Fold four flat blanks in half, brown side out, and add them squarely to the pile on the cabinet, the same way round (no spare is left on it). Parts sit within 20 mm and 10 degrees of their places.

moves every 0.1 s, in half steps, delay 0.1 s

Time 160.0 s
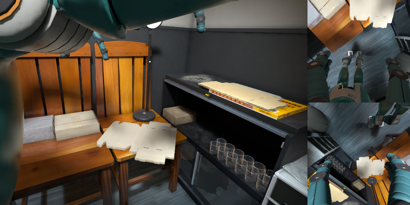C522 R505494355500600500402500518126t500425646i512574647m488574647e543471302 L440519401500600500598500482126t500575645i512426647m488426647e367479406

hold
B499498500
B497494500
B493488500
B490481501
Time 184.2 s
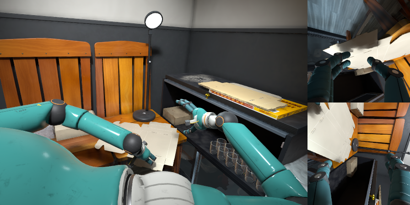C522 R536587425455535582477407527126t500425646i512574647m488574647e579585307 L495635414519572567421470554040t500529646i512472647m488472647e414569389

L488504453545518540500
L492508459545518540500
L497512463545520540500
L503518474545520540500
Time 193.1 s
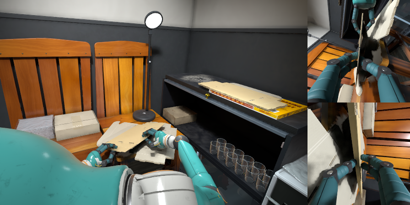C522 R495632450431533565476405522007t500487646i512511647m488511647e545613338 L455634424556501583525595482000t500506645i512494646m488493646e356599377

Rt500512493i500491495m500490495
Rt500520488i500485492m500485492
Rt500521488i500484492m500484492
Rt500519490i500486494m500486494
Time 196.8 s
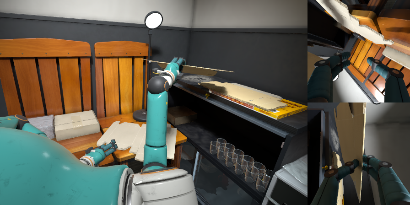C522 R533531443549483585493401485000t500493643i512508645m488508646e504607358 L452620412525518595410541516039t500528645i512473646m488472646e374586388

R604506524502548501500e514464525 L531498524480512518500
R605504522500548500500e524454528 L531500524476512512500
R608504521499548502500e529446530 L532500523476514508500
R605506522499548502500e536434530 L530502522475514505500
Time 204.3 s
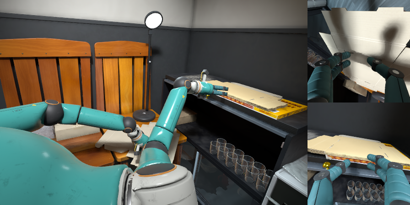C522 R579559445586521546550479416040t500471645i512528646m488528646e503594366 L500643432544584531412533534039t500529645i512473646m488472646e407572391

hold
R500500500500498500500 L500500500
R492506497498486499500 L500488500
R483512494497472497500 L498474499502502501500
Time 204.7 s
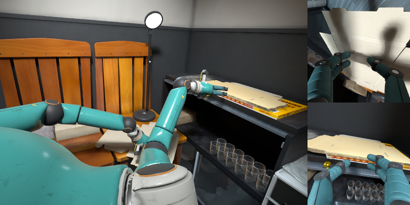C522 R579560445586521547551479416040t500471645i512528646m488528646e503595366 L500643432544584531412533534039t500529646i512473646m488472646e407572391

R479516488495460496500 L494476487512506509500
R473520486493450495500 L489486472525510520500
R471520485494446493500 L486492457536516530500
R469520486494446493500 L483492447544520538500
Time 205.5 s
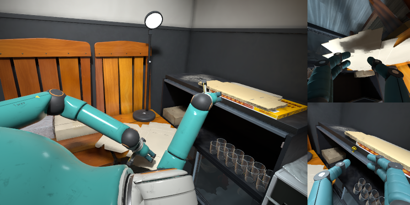C522 R566567441537521590590468470040t500471645i512528646m488528646e512613353 L494636418524576561419481555040t500529646i512473646m488472646e413560391

R468522488494448481500 L482498451547520539500e566492471
R470524489496450477500 L485504454547518539500
R470524489497452473500 L489508460547518539500
R470522489499456468500 L494512466547520539500
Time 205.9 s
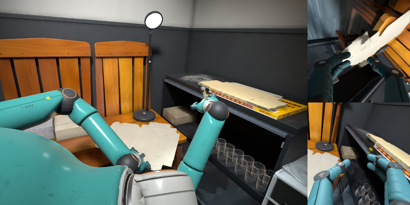C522 R558572438503523597588454508040t500471645i512528646m488528646e525617346 L490635407515555582439440552040t500529646i512473646m488472646e427558385

R469522491501458464500 L500520472546520538500
R469520493504460461500e532502478 L505528481546520538500
R471520491506464460500 L516538491547520539500
R472520490507468458500 L525546503547518539500
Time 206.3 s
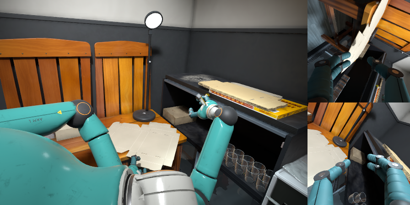C522 R551577436479524595566432532040t500471645i512528646m488528646e534618340 L490639402517527595469410532040t500529646i512473646m488472646e441565374

R472520490510470455500 L528546517542518535500e513584458
R471520491512472455500 L529540530535516528500e489582479
R471518491512472455500 L521526540520510516500e478558496
R471518491510472455500 L514512542506504507500e478530509
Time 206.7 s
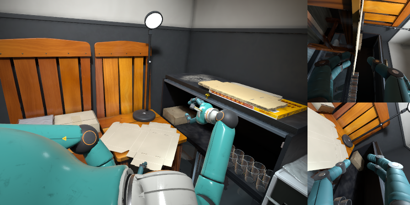C522 R544581433466527590531413537040t500471645i512528646m488528646e539619335 L496647405526501596496400502040t500529646i512473646m488472646e445583365

R472518490513472454500 L509504538e481516512
R471520491512474455500 L507504528e486510510
R477514494509478463500 L505500517
R483510494506484472500
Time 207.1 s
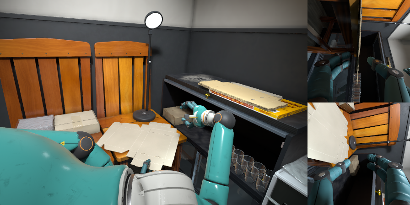C522 R537585431458532585491405531040t500471645i512528646m488528646e543619331 L499649413528499596499400499040t500529646i512473646m488472646e442588366

R491506497503490486500
hold
R500500500500500500500
R500500500
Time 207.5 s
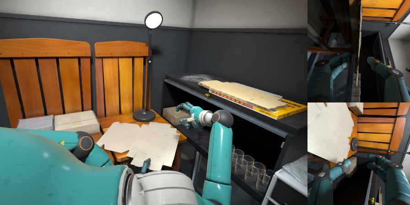C522 R535587430456535583477407527040t500471645i512528646m488528646e545618330 L499649413528499596499400500040t500529646i512473646m488472646e441588366

Rt500497500i500502500m500503500 Lt500495500i500503501m500504501
Lt500494500i500504501
Rt500498500i500502500 Lt500494500i500504500m500505500
Lt500494500i500505500m500506500
Lt500494500i500506500m500506500
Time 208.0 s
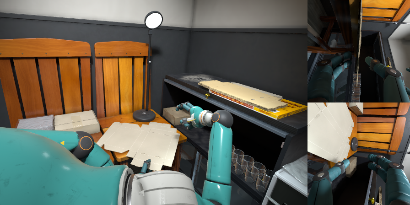C522 R535587430456535583477407527044t500469645i512530647m488530646e545618330 L499649413528499596499400500031t500524646i512476647m488476647e441588366

Lt500494500m500506500
Lt500494500i500505500m500506500
Lt500494500i500506500m500506500
Lt500494500i500506500m500506500
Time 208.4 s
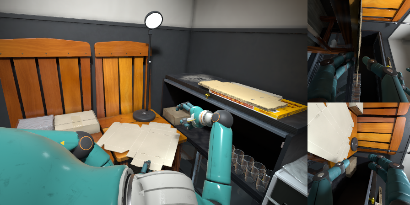C522 R535587430456535583477407527045t500469645i512530647m488531646e545618330 L499649413528499596499400500017t500517646i512482647m488483647e441588366

Lt500494500i500506500m500506500
Lt500494500i500506500m500506500
Lt500494500i500506500m500506500
L500498500501500498500i500506500m500506500
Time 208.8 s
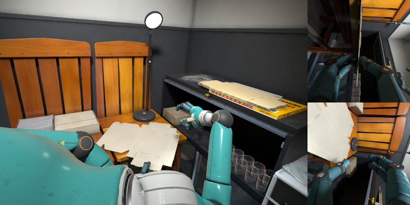C522 R535587430456535583477407527045t500469645i512530647m488531646e545618330 L499649413528499596499400500003t500509646i512489647m488490647e441588366

L500490500497500486500t500498499i500501499m500502499e490500511
L499480502491500473500t500490495i500507497m500508496e476500525
L494470504487500459500t500482489i500512493m500515492e461502535
L490462505486500450500t500477486i500516492m500520489e461496535
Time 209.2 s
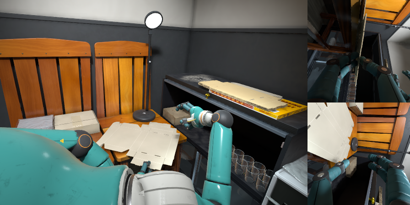C522 R535587430456535583477407527045t500469645i512530647m488531646e545618330 L499647414528500596489401503000t500507646i512493646m488491648e439588369

L488460504486500446500
L485460505486500446500m500520490
L478464507484500445500
L473464509484500445500
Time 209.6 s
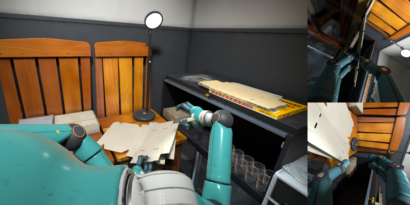C522 R535587430456535583477407527045t500469645i512530647m488531646e545618330 L496638414527500596451414513000t500506645i512494646m488492647e431586376

L471468509486500446500e460490528
L469472510486500446500e459494525
L466476511486500446500e453500523
L464480510486500446500e450504520
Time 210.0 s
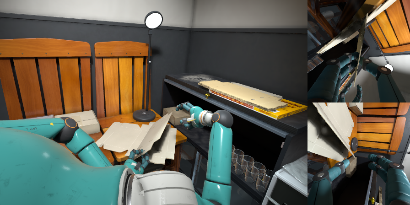C522 R535587430456535583477407527045t500469645i512530647m488531646e545618330 L490631416527499596421443522000t500506645i512494646m488492647e421583383

L462486509484500445500e449508517
L462492511483500447500
L459496513484500445500
L457498514484500445500
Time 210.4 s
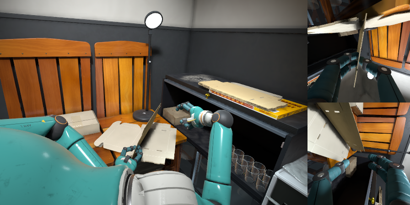C522 R535587430456535583477407527045t500469645i512530647m488531646e545618330 L482627418527500596405483527000t500506645i512494646m488492647e409585387

L457504512484500445500e445518503
L459510513484500445500e449520500
L460516511483500447500e448524498
R497504501 L460520511483500447500e449526494
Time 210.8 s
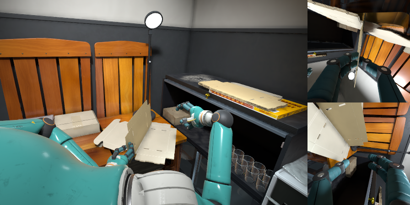C522 R535587430456535583477407527045t500469645i512530647m488531646e545618330 L472627421527500596407527526000t500506645i512494646m488492647e397589388

R487514506500496500500 L462522509484500445500e451528488
R477530511500494500500 L465526508485500448500e456530486
R467546513500492500500 L469530510485500448500e461530485
R460556515500490500500 L473530509483502447500e461526485
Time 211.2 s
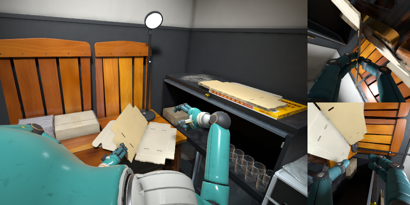C522 R532590431454535581476407526045t500469645i512530647m488531646e544619330 L464632423526500596427565520000t500505645i512493646m488493646e386595386

R455558517499488502500 L481516506480510450500e455512490
R454556519499488502500 L485502505478516451500e446496497
R455556517500488500500 L485496505475518452500e443488498
R458556516500488500500 L486496503475520452500e444486496
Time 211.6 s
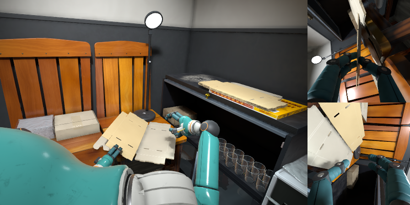C522 R522603435447535577475406525045t500469645i512530647m488531646e538623329 L459636425533503594459590512000t500505645i512492646m488493646e376598383

R458558514498488499500 L488496504477520453500e447488493
R457560514497490501500 L487496506477518453500e450490490
R456558516499490502500 L485496505476518450500e453492489
R458556514500488500500 L486498503477518453500e458494487
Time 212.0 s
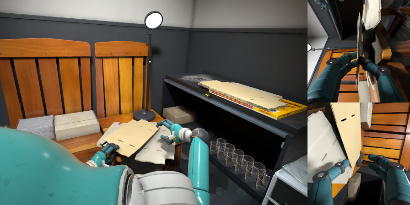C522 R512616438440535572473407523045t500469645i512530647m488531646e533626330 L457635426547505588494600497000t500505645i512493646m488493646e364595382

R465548513500490500500 L488498504480516461500e466498487
R474532512500494500500 L492498504487512472500e477498492
R485518505 L496500500493506485500
L497500501498502495500
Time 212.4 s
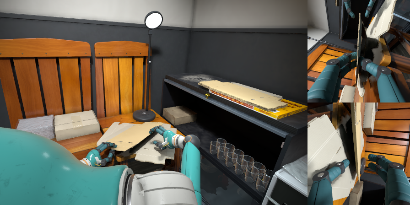C522 R505626441435535567472406521045t500469645i512530647m488531646e528627332 L454634426558502582522596482000t500505645i512493646m488493646e357595379

L500500500
R500500500
R497502503t500504500i500496500m500496500
R484508520496498500500t500505500i500495500
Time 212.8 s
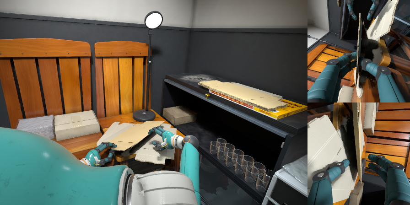C522 R504627441435535567471406521045t500469645i512530647m488531646e528627331 L454634426558501581524595481000t500505645i512493646m488493646e356595379

R470512534493496502500t500505500i500495500m500496500
R465514536496496500500t500505500i500495500m500496500
R469516533497498501500t500505500i500495500m500496500
R472514530t500505500i500495500m500496500
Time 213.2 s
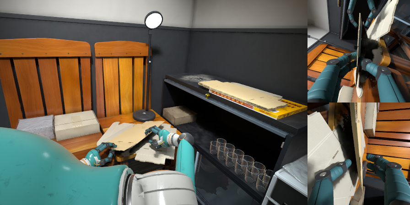C522 R498629447433537564471407523034t500474645i512525646m488526646e525624337 L454634426558501581524595481000t500505645i512493646m488493646e356595379

R476512523t500505500i500495500m500496500
R486506514t500505500i500495500m500496500
Rt500505500i500495500m500496500
Rt500505500i500495500m500496500 Lt500480488i500517492
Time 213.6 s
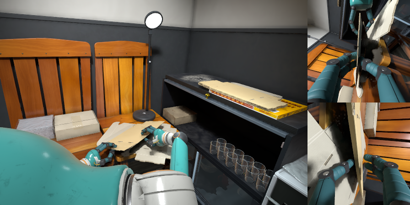C522 R493631452432537564472407524022t500481645i512519646m488521646e522621342 L454634426558501581524595481000t500505645i512493646m488493646e356595379

R501502498t500505500i500495500m500496500
Rt500505500i500495500m500496500
R500500500t500505500i500495500m500496500
Rt500505500i500495500m500496500
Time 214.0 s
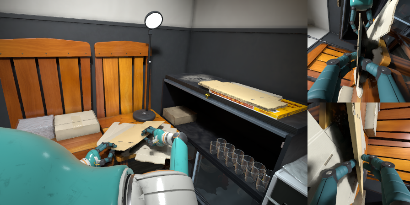C522 R493632452433537564472407524011t500487645i512513647m488517646e522622342 L454634426558501581524595481000t500506645i512493646m488493646e356595379

Rt500499500i500499500m500496500
Ri500500499m500496500
Rm500496500
Rm500496501
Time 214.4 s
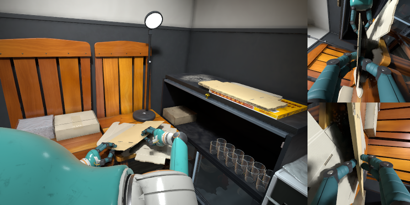C522 R493632452433537564472407524008t500487646i512512647m488512646e522621342 L454634426558501581524595481000t500506645i512493646m488493646e356595379

Rm500496500
Rt500509496i500494498m500495497 Lt500484492i500513494m500514494
Rt500518492i500488495m500490494 Lt500495497i500504498m500505498
Rt500524488i500483493m500484492 L496498494t500501500i500499500m500499500
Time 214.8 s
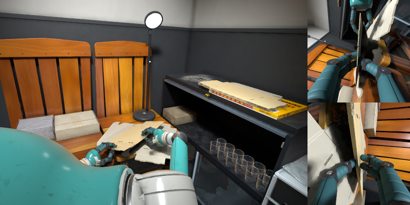C522 R493632452433537564472407524006t500487645i512511646m488509647e522621342 L454634426558501581524595481000t500506645i512493646m488493646e356595379

Rt500520489i500486494 L486496480t500502500i500498500m500498500
Rt500518490i500487494 L473496464t500502500i500497500m500497500
L465496455t500503500i500496500m500496500e469496486
R500496500 L464494453t500513500i500488500m500489500e469494486
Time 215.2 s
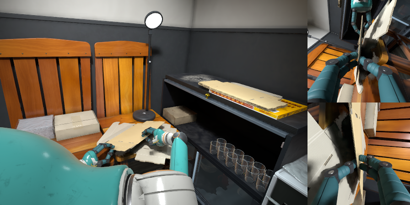C522 R493632452432537564472407524000t500492644i512507644m488507645e522622342 L451634422559501581524595481001t500509645i512491647m488490647e353594378

R500480496506504507500 L476494466504498508500t500519500i500483500m500483500e480494490
R497458490514508514500 L488494481507496515500e494494498
R497438486520512520500 L497492490511496523500t500509500e504492506
R495424485525514524500 L501490496512494530500e507490511
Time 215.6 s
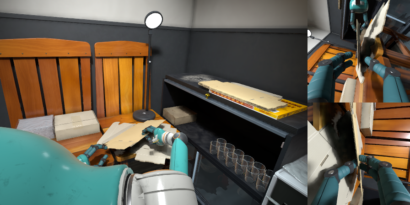C522 R493627451433530568478405520000t500492644i512506644m488507645e521623339 L446632414557503582519597484032t500525645i512476647m488476647e349593376

R497416484528516523500 L503488499513494533500e510488512
R501410485525520520500t500517491i500486494m500485493e460524476 L503488499512494532500i500499500e512488513
R506406485520522516500e461516484 L503488499512494532500e514490514
R507400488515524512500e465508491 L503488497513494533500e517492513
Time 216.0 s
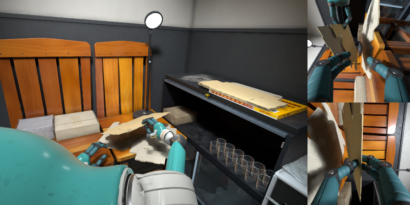C522 R493608448439505579495400503000t500493643i512507645m488508645e514629333 L446630414553508585496600493039t500529646i512473647m488472647e351590378

R509396488512526509500i500485492e465502502 L503488497513494533500e520492514
R508394490511526506500e461496513 L501490496512494532500e520494514
R508394490509528503500e454488521 L503488499512494530500e521494512
R509394488508530503500e447482527 L503490499512494530500e523494513
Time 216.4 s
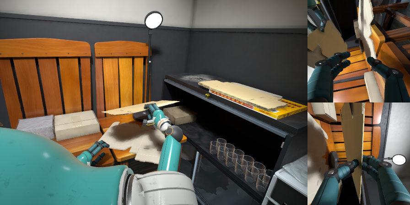C522 R495585446456494589501400494000t500493643i512507645m488508645e506630333 L446628413546512588471596502039t500529646i512472647m488472647e355589381

R509392486508530503500e443474534 L503490499513494533500e525494513
R511392487508530503500e440464542 L503490499513494533500e526496512
R512392492506530500500e440456546 L503488499512494532500e527494512
R517396495506532500500 L503490499512494532500e529494513
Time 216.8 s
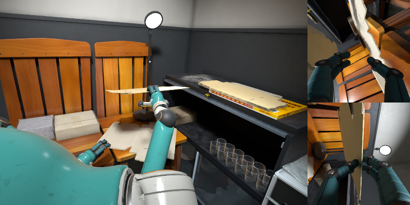C522 R498561443477488597501401488000t500493643i512507645m488508646e494624341 L447625413539513591448585510039t500529646i512472647m488472647e360587384

R529400496506538502500 L504490500512494532500e530494511
R544406497506544502500 L506490500512494532500e532494512
R565424503506548502500t500516492i500485492m500484492 L508488501511496534500e532490512
R584448510504552501500 L508490501509498533500e530488511
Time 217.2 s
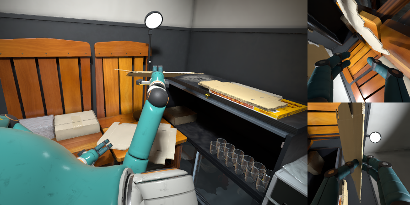C522 R505538442505484599499401484000t500493643i512507645m488508646e482612351 L447623413532514594429569514039t500529646i512472647m488472647e366586387

R598468513502552501500 L512490502507498533500e529484513
R601488514502552501500 L513490505505498534500
R603500515502550501500 L520492510500502534500
R604504517499548502500 L523492513496506533500
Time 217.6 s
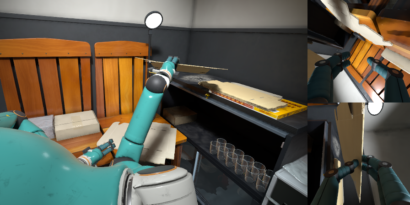C522 R527531444542483589494402484000t500493643i512507645m488507645e478602357 L450621414526516595413547516039t500529646i512472647m488472647e373583389

R608506519499548502500 L527494519488510526500
R608506521500548500500 L533498521481512516500
R605506522500548500500e536454535 L532500523477512511500e501458509
R606504520499548502500e559454537 L530502524476514508500
